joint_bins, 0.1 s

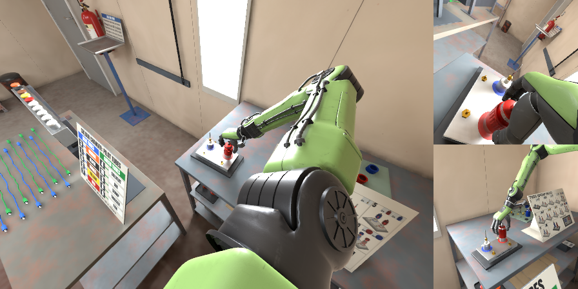R joints -53 92 94 -6 95, 373 -509 938, 0 1 -100, 100 -6 0, 55, tips 15 12 124, 23 81 125, 6 81 125, -10 40 66. Torso joints 835. Base. Head -52 50. Camera 97 -61 1586, 39 -51 -77, -79 -61 0

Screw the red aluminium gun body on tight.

128 129 124 138 120 146 128 128 128 128 128 128 128 128 128 128 128 128 128 128 128 128 128 128
